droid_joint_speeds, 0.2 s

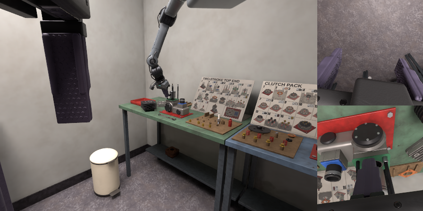R joints 33 80 -102 77 -44 -14 -126, 70 -692 150, -39 -31 -87, 63 -78 0, 0. L joints 8 84 -22 117 -80 -11 118, 325 458 361, 0 0 -100, 0 -100 0, 94. Torso joints 699. Base. Camera 265 560 403, -10 -96 -25, -99 11 -1

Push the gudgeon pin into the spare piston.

[-0.06, 0.02, -0.03, -0.05, 0.10, 0.06, -0.05, 1.00, 0.00, 0.00, 0.00, 0.00, 0.00, 0.00, 0.00, 0.00, 0.000, 0.000, 0.000, 0.00]
